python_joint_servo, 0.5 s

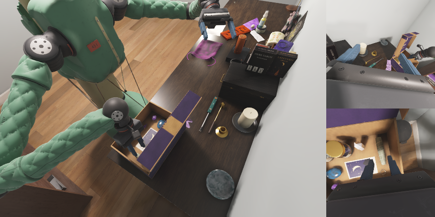R joints 57 65 -55 133 -122 101 57, 636 -347 85, 36 -20 -91, -4 -98 20, 39. L joints 53 54 -33 125 -106 49 19, 737 164 321, 61 -74 -28, -74 -66 14, 110. Torso joints 530. Camera 895 -447 723, -36 42 -83, 84 53 -10
right.servo_j([0.994, 1.141, -0.960, 2.313, -2.129, 1.767, 1.001])
right.gripper.move(0.039)
left.servo_j([0.922, 0.939, -0.581, 2.189, -1.848, 0.855, 0.325])
left.gripper.move(0.110)
torso.move(0.530)

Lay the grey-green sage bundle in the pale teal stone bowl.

right.servo_j([0.923, 1.155, -0.996, 2.282, -2.218, 1.684, 0.987])
